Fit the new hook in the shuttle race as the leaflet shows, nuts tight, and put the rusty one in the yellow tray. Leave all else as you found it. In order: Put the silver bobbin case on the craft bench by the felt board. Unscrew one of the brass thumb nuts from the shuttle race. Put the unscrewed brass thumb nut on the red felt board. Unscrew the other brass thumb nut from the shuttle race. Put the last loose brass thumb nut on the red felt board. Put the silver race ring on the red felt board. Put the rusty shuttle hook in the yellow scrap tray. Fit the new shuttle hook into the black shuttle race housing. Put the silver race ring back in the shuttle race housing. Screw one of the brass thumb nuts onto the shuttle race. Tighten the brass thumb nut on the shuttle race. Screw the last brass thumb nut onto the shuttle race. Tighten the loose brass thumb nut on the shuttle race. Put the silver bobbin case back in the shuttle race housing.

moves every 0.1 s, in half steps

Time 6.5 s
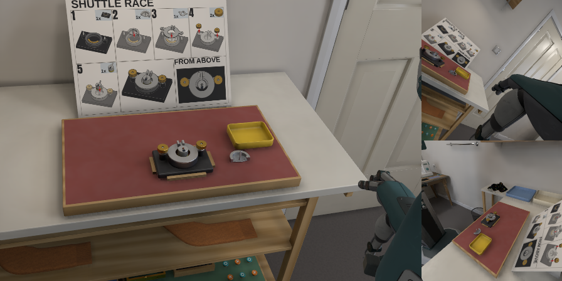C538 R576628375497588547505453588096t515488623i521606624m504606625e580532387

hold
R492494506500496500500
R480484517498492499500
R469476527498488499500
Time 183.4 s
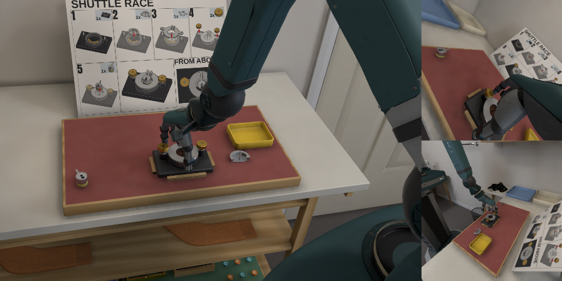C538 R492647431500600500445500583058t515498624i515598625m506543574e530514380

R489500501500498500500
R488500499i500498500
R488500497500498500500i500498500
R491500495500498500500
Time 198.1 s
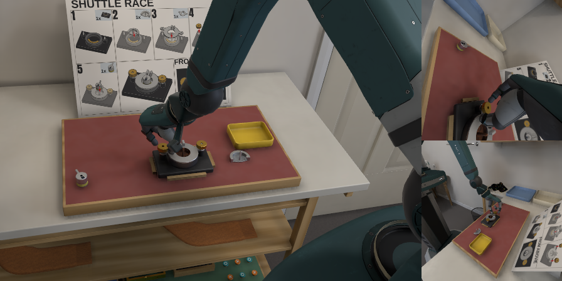C538 R484648437516595526415500553017t515524624i515569626m507543574e526517380

R501502498508488494500
hold
hold
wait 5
R513498504500504500500
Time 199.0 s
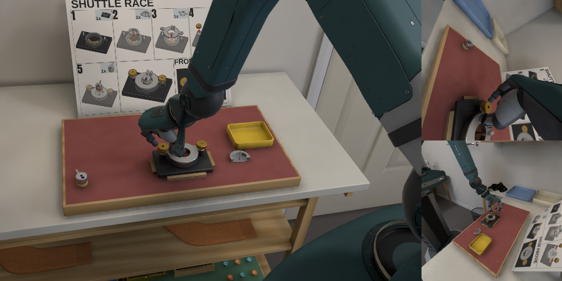C538 R484648437517594530412500548017t515524624i515569626m507543574e525518380

R527498508500506500500
R522498502
R509500492500500500500
R497500489
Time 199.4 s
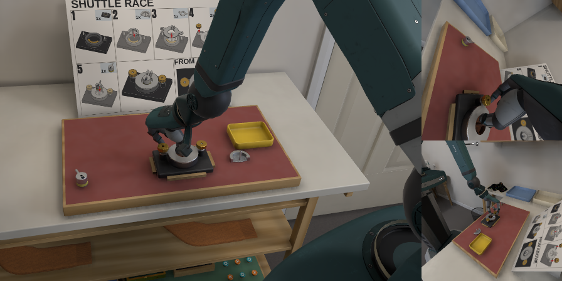C538 R488648437517594529414500550017t515524624i515570626m507543574e527517381

R492500491500498500500
R492500491500498500500
R493500490500496500500i500498499
R493500488i500497499
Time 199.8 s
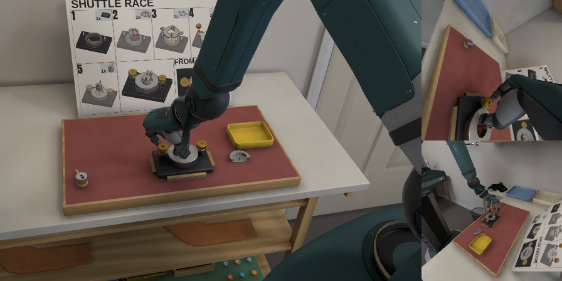C538 R487648436517594530413500549018t515524624i515571626m507543574e526517380

R496500486
R498500485500498500500i501496499
R500500485i501495499
R496500484500498500500i501493499
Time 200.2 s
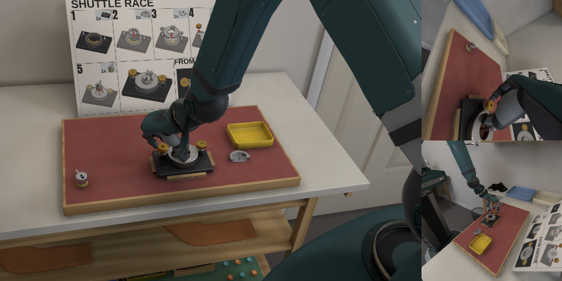C538 R486648434516594530412500548019t515524624i514573626m507543574e526516379

R491500489500496500500i501492499
R477500500i502492499
R468500511500496500500i501493499
R477500516i500499500
